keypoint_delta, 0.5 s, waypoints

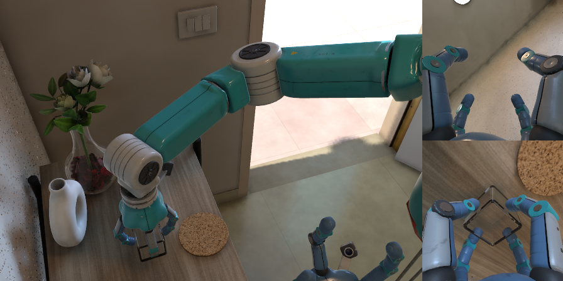R -120 730 441, 0 100 0, 33 0 -94, 49, tips 0 -31 123, 31 0 123, 0 31 123, -31 0 123. L 143 420 218, 0 -100 0, -32 0 95, 83, tips 0 48 123, 48 0 123, 0 -48 123, -48 0 123. Camera 774, 0 73 69, 100 0 0

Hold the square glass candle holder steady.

R503452498505500485494500514t500514494i480500492m500480492r520500492 L500500500499500504502500496t500500500i500500500m500500500r500500500
